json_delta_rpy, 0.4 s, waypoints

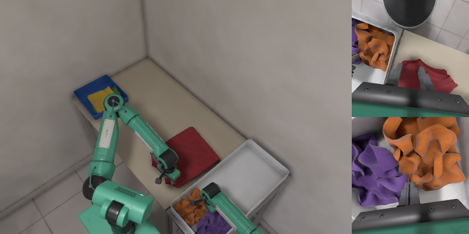R 475 -52 50, 0 -1 -100, 21 98 -1, 1. L 388 159 176, 0 0 -100, -18 98 0, 40. Base. Camera -7 -370 1543, 39 47 -79, 77 -64 0

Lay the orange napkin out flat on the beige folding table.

{"right": {"position": {"x": 0.9, "y": 1.2, "z": 1.9}, "grip": 0.00}}
